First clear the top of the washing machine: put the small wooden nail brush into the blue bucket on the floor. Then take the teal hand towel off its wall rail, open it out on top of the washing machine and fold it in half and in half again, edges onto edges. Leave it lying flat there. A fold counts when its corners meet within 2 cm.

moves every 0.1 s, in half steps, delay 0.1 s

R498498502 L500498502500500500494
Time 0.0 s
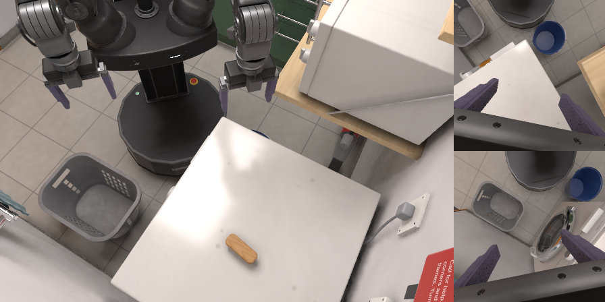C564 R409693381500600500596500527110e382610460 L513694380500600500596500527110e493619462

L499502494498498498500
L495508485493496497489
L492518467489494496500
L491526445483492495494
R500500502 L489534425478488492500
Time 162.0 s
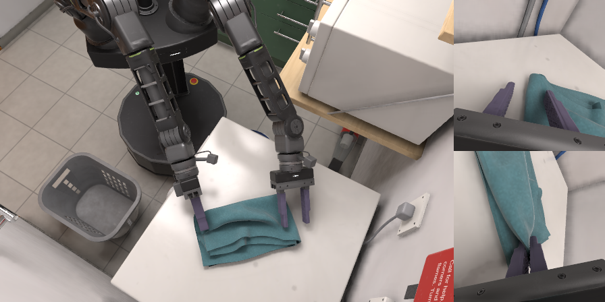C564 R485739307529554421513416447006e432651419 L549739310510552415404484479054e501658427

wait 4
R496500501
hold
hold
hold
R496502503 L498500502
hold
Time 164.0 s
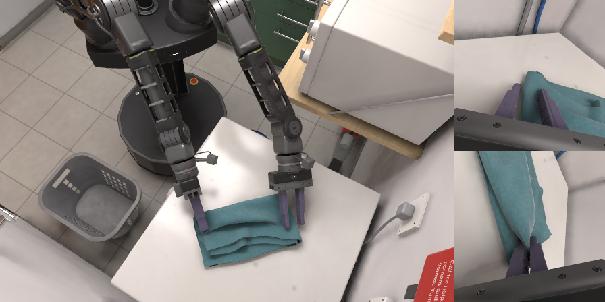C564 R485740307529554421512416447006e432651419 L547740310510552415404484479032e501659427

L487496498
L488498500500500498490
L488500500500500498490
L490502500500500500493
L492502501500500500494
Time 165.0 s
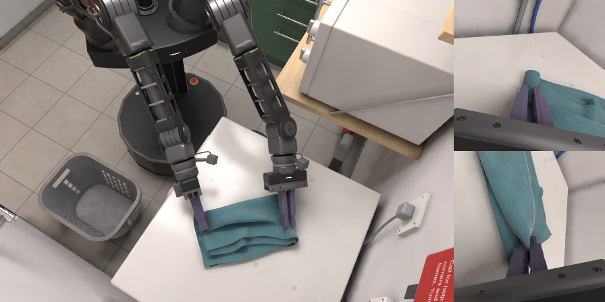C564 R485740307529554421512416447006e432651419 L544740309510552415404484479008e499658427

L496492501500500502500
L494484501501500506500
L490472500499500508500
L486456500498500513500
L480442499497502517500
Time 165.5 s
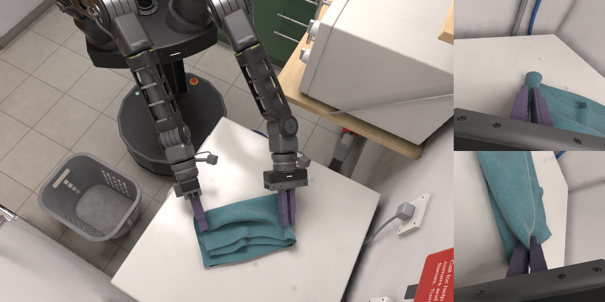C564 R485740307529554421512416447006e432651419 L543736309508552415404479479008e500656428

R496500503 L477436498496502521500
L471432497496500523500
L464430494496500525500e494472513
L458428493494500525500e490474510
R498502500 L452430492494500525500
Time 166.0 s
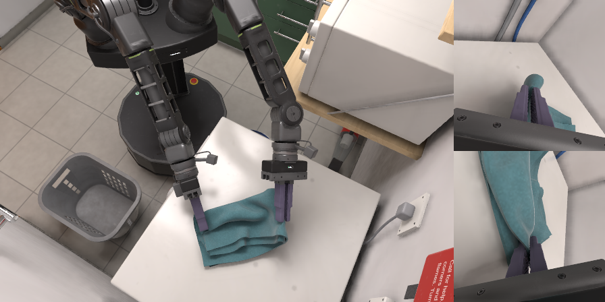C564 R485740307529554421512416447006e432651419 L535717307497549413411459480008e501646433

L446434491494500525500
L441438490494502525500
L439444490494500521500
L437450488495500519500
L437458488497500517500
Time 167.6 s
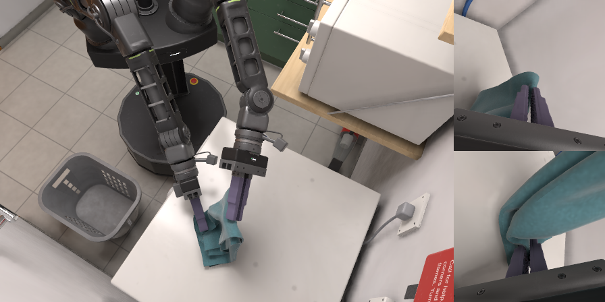C564 R485740306529554421512416447006e432652419 L504692301481538409431429485007e493636438

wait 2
R496500503502500500500 L494494501498500502500
R494496503502500498500 L490488500499500506500
R492488499499502494500 L481478497498500513500
R487476498496502490500 L471466495495500519500
R481466497495502485500 L464456494494500523500
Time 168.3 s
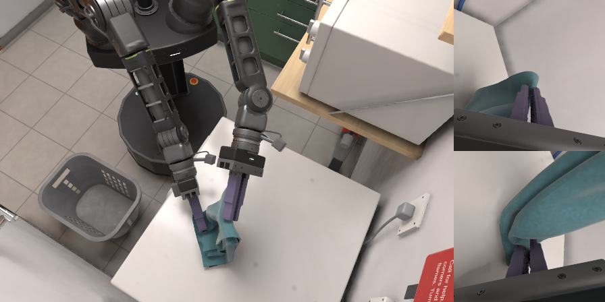C564 R484739306530553420509415448006e430650418 L501689300479535409436424486007e493635438

R477460496496502478500 L459450495494500525500
R470458493498504474500 L456448493494500525500
R466456490499504470500 L456448493494500523500
R468460489499504470500 L461452495493500519500
R472464493498502474500 L467458496495500517500
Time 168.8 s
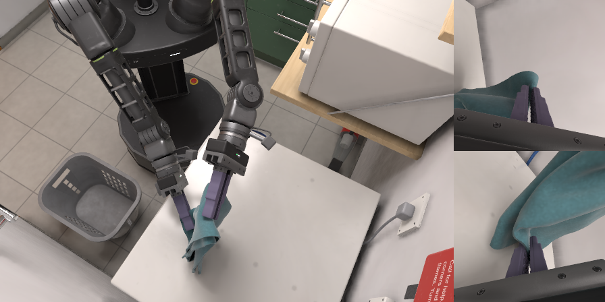C564 R476728304537543418488414450006e412644411 L490676297472525407455411490007e493633440

R479474496499502480500 L475468496496500515500
R485482496500502486500 L484478499498500511500
R492488499 L492488501e491500495
L496492503
R500500502498500498500
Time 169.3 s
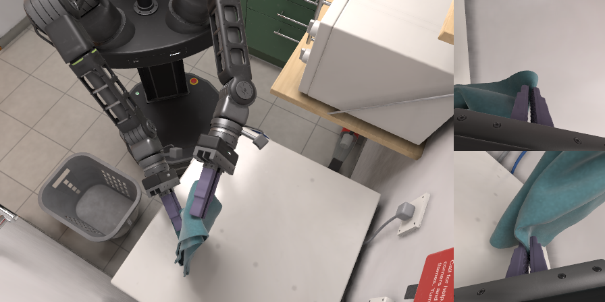C564 R472723303542537417476416451006e401642408 L485670296470520407463407492007e491632441

R500500502
hold
hold
hold
hold
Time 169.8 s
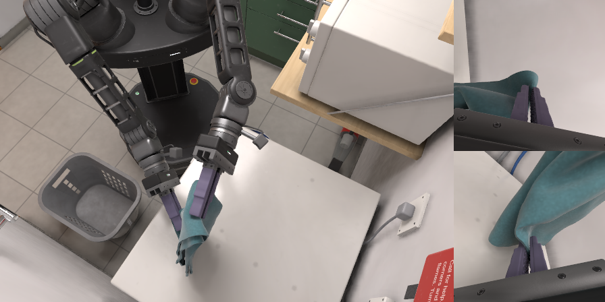C564 R472723303542536417475416451006e401642407 L485670296470520407463407492007e491632440

R500498502
L501498504
hold
R500498502
hold
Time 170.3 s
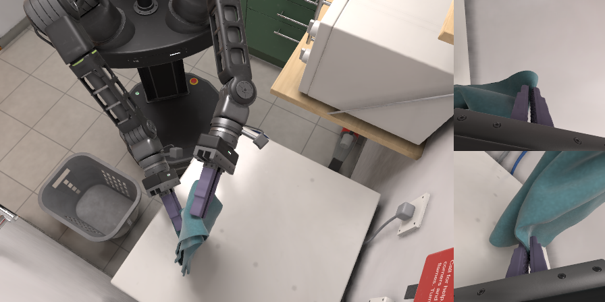C564 R472723303542536417475416451006e401642407 L485670296470520407463407492007e491632441

hold
hold
hold
hold
hold
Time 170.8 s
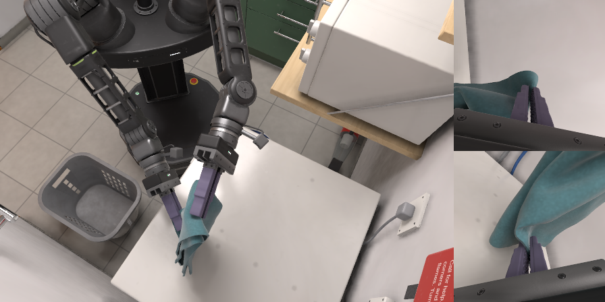C564 R472723303542536417475416451006e401643407 L485670296470520407463407492007e491632441

hold
hold
hold
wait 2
R503500504 L503500504
R509502505 L509502505
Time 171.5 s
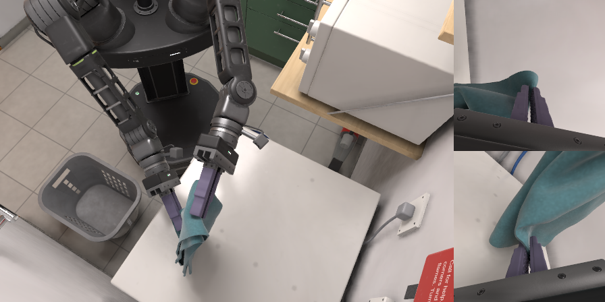C564 R472723303542536417475416451006e401643407 L485670296470520407463407492007e491632441

R515504504 L515504506
R521506504500500500500 L521506506
R526510508 L526510508
R530514509 L528514507
R530514507 L530516507
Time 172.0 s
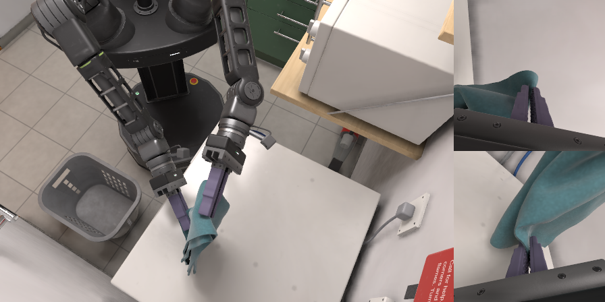C564 R477726304542536417476416451006e405645407 L490672297470520407463407492007e493633440

R528516507 L528516507
R526516508 L524516508
R519514507e525516502 L519514507
R513510506 L513510506
R509504503 L507506505
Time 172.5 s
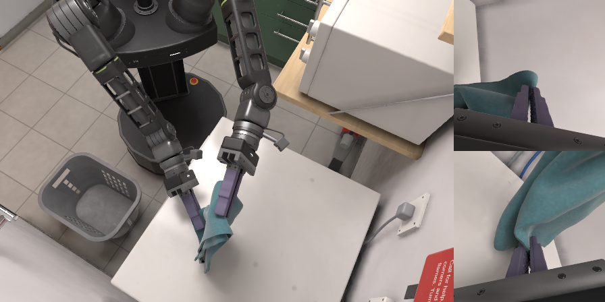C564 R484730305542536417476416451006e411649407 L497677299470520407463407492007e497635440

R502500502 L503502504
hold
hold
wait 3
L496496501
hold
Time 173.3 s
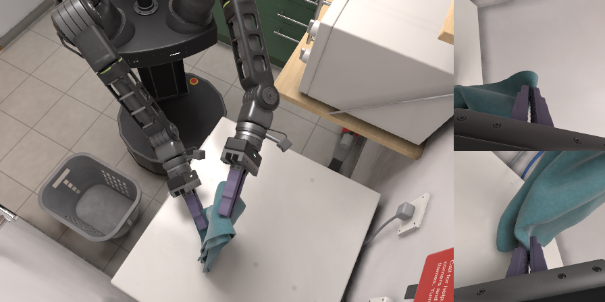C564 R486731305542536417476416451006e412650407 L499678299470520407463407492007e498635440

hold
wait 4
R500500500500500500500 L501500504
R500502498500500502500 L503502504
R501504496503502506500 L505506503
R505506495503502508500 L505508503
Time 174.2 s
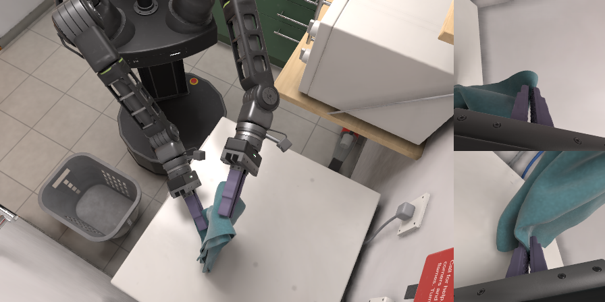C564 R486732305542537417476416451006e413650407 L499678299470520407463407492007e498635440

R505510493504502510500 L509512505
R505512491504502510500 L511512504
R505510493504500510500 L509512505
R503506493503500508500 L507510505
R502504498503500506500 L505506503
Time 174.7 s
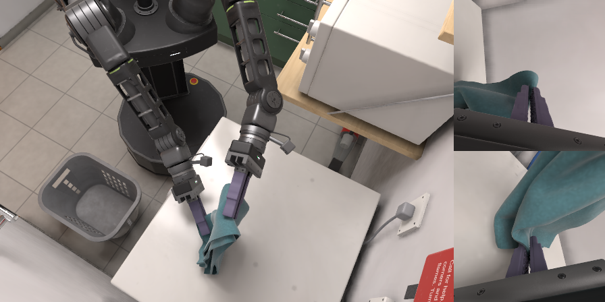C564 R487735302537543418483416448006e419652409 L501682299470520407463407492007e499637439

R502502500501500504500 L503502504
R500500500
hold
hold
hold
R498498502500502502500
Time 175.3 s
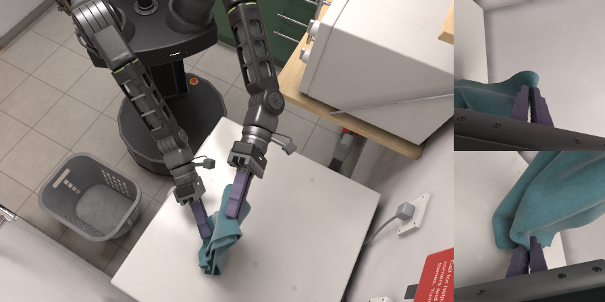C564 R488736302536545418486416447006e422653410 L502683300470520407463407492007e500637439

R500500500 L500500500
R502502500499504506500 L504502499
R502502500497506509500 L506502501
R502502500498508511500 L508504501
R502502498498510513500 L508506501
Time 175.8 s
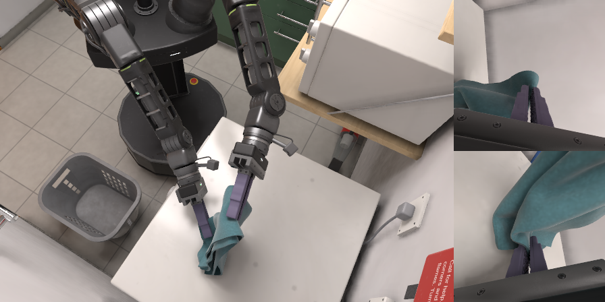C564 R489737301531546417487415448006e427655413 L503684299470520407463407492007e500638438

R504502497498510513500 L508506499
R506502499498506513500 L508504499
R506502499500504512500e526528512 L508506499
R506504499504504511500 L508508499
R506506501504502511500e496520489 L508508499
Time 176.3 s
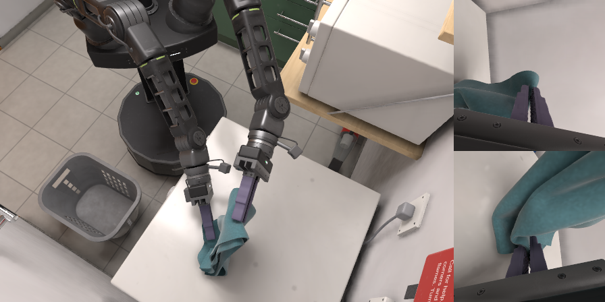C564 R490738300520548415494414450006e438661419 L506686298470520407463407492007e501640437

R500508500504500511500 L506506499
R500504500503500508500 L504502501
R498500500503500504500 L500500502
hold
R498498502 L498498502
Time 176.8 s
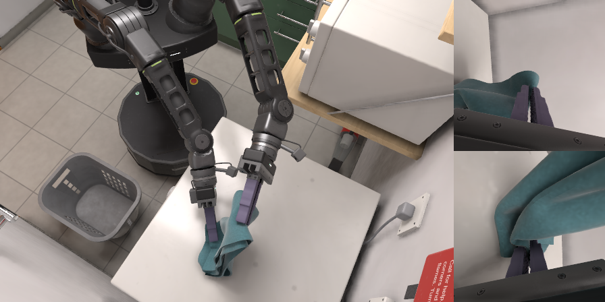C564 R492740299515553416501415447006e436664416 L508688298470520407463407492007e502642436

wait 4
R496498503
hold
hold
R496494503 L500496502
R496490503 L503492504
R497486505 L507488507
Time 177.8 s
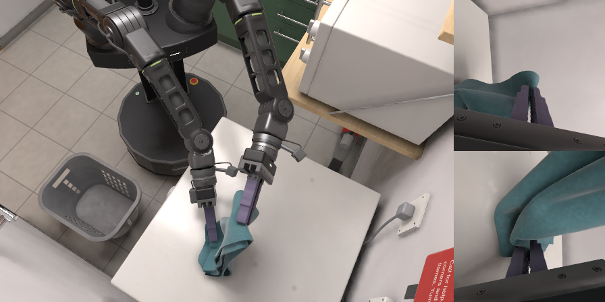C564 R492739299515553417501415447006e436664416 L509688298470520407463407492007e502642436

R497482505 L512486510
R497480505 L516486511e500498502
R495482505 L520488513e502500500
R497482505 L520492513
R497486505 L522496512
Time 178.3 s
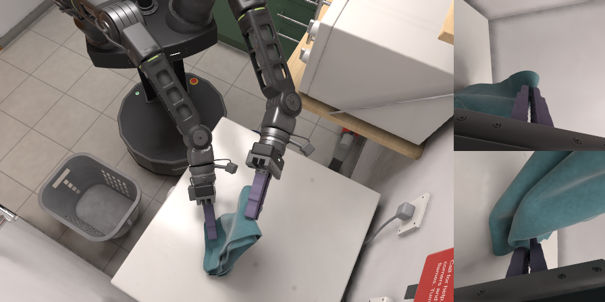C564 R491735300515553416501415447006e435660417 L514685300470520407463407492007e503641437

R497490505500500502500 L522498510
R499492504 L518498511
R496492503 L512498508
R496494503 L507498505
L503498504
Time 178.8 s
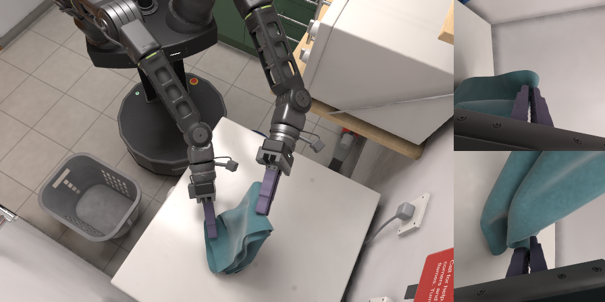C564 R491732300515553417501416446006e434658417 L519685302470520407463407492007e505641438

hold
hold
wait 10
L500500502500500498500
R496502501 L502504502499498496500
R498504500500502500500 L506512501501498494500
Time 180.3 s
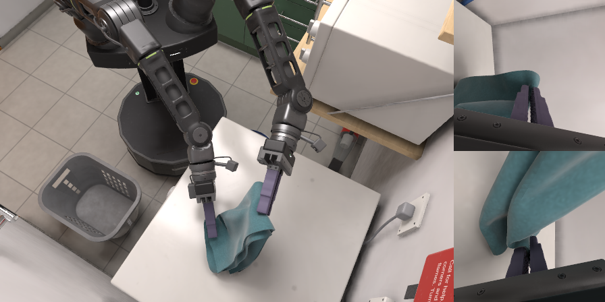C564 R491733300515553417501416446006e434658417 L520686302471520407462408492007e506641438

R498506500498504500500 L510516500503498491500
R498508500498506500500 L516522501504498489500
R500508500498506500500 L518524501504496487500
R498510500498506500500 L518526501502496486500
R498508500498506500500 L516524501502496486500
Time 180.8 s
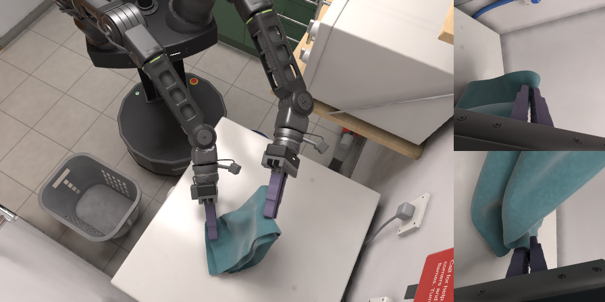C564 R492735300511552415499415447006e435662417 L524692302475526406454412488007e506643437

R498508500 L516520501504496487500
R498506498498504500500 L510516500504498489500
L506512501503498491500
R498502500500502500500 L504508501501498494500
hold
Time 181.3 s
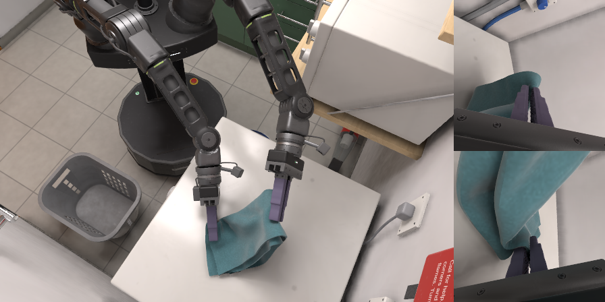C564 R492737299507551414497414448006e437666416 L528697301481530407445418485007e506645436

L498498502
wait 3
L498498502
hold
R496494503498502498500 L496494501
R496488503495502497500 L496490501
R496482503493504495500 L496484499
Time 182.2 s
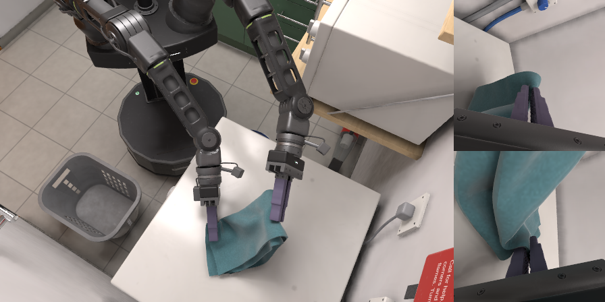C564 R492737299507551414496414449006e437667416 L528697301481530407445418485007e506645436

R496474503491508493500 L493478497
R494470501488510492500 L491476495
R490472500488510492500e517502517 L491476495
R487478498491508495500 L485482494
R479486497493510497500 L479486494e485504493
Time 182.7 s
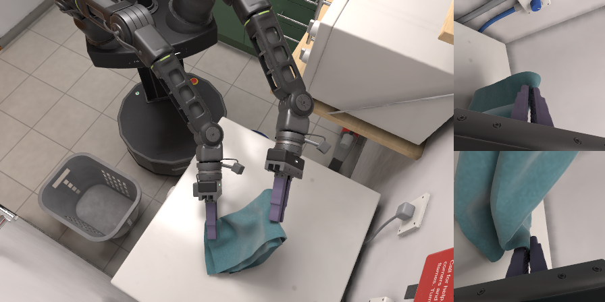C564 R491731299504543410488411457006e440665420 L527692300481530407445418485007e505644436

R473496497498510498500 L474492492e484506491
R475502496500508500500 L476500492
R481510497505504503500 L483506497
R490518500509500505500 L490512500
R494520501509498505500 L496516501
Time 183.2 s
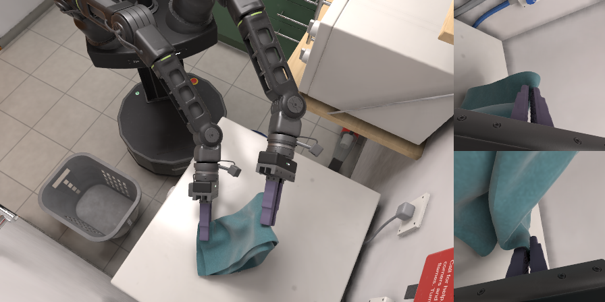C564 R486731297498543410485410458006e440666420 L522692298481530407445418485007e502644435

R496520501509498505500 L498518502
R498516502509498505500 L496514503
R496508503507498503500 L496508503
R496502503
R498500502
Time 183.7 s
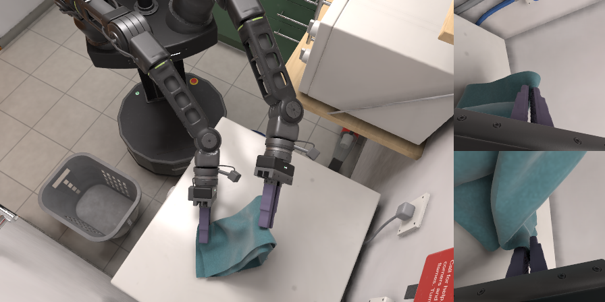C564 R485736297497550413490413451006e437668417 L522696297481530407445418485007e502645434

L498498502
hold
hold
hold
hold
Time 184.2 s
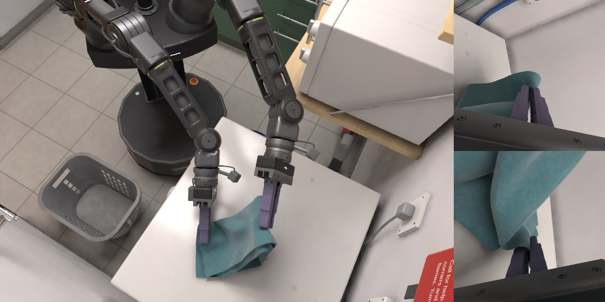C564 R485737297497550413490414451006e437668416 L522696298481530407445418485007e502645434

R496492503500498498500 L498492502
R498486502497498496500 L501488504
R503480504493496497500 L501480506
R503476506491496495500 L503476508
R507478507493494495500 L510480510501498496500
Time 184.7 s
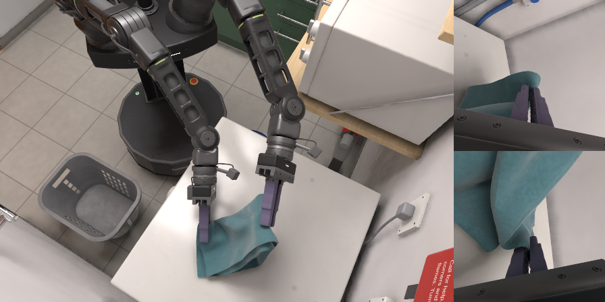C564 R486734297501547412489412453006e438666418 L523694298481530407445418485007e502644435

R514484508497490496500 L514488512503496493500
R517494507500486500500 L518498513502494489500
R524500508502484502500 L523506516504494487500
R522506510504486501500 L523510516504494489500
R520510509504486501500 L519512515502494489500
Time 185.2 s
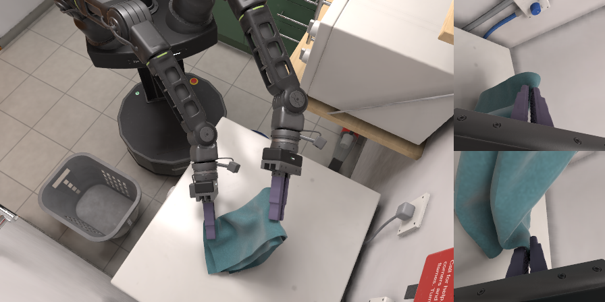C564 R491732299511546412493412453006e438662420 L528693301488534407439423480007e502641437

R517514507505488503500 L514516512503496491500
R513516506507490505500 L510514509503498493500
R509518505507492505500 L507516507503498493500e493504493
R507518505505494503500 L505514507501498494500
R505512505504494501500 L501510506501498496500
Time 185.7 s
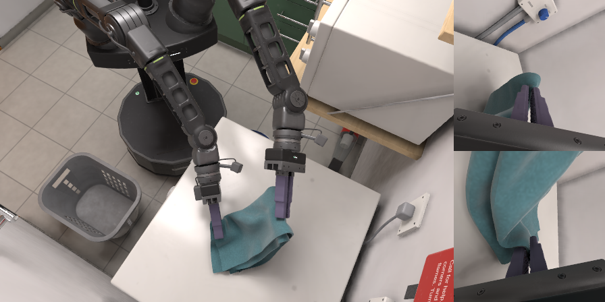C564 R496737300517551416501415448006e437663418 L532698303493537407435428476007e502640437

R503506504 L501506504502498498500
R501502504502498502500
R496500503
hold
hold
